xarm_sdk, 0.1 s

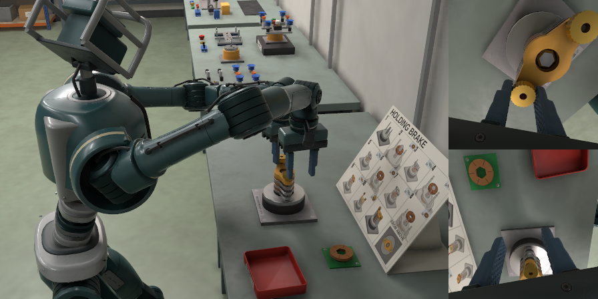R 508 -155 207, 0 1 -100, -100 7 0, 47. L 546 49 138, 0 0 -100, -97 -23 0, 29. Base. Camera -27 -1226 883, 27 85 -46, 95 -31 -1
right.set_servo_cartesian([507.7, -155.1, 207.4, -179.8, 0.4, -93.9])
right.set_gripper_position(367)
left.set_servo_cartesian([545.8, 49.0, 138.2, -179.8, 0.0, -76.8])
left.set_gripper_position(222)
base.move(0.0, 0.0, 0.0)

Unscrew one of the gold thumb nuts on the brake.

right.set_servo_cartesian([507.6, -154.9, 207.4, -179.8, 0.4, -93.9])
left.set_servo_cartesian([546.1, 50.0, 138.1, -179.8, 0.0, -88.8])
left.set_gripper_position(299)
base.move(-0.1, -0.1, 0.0)
